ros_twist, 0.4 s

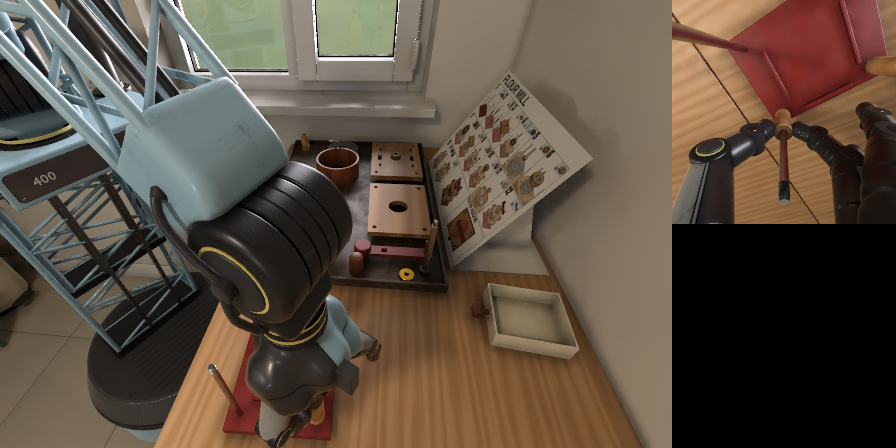R 785 -37 936, 0 1 -100, 0 100 1, 17, tips 0 -22 175, 30 95 177, 0 18 178, -30 95 176. Camera 912 -141 1364, -46 60 -66, 81 59 -3

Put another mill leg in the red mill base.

twist: {linear: {x: -0.002, y: 0.000, z: -0.026}, angular: {x: 0.00, y: 0.00, z: 0.00}}
gripper: {position: 0.002}
thumb: {thumb_x: 0.000, thumb_y: 0.000, thumb_z: 0.000}
index: {index_x: 0.000, index_y: 0.000, index_z: 0.000}
middle: {middle_x: 0.000, middle_y: 0.000, middle_z: 0.000}
ring: {ring_x: 0.000, ring_y: 0.000, ring_z: 0.000}
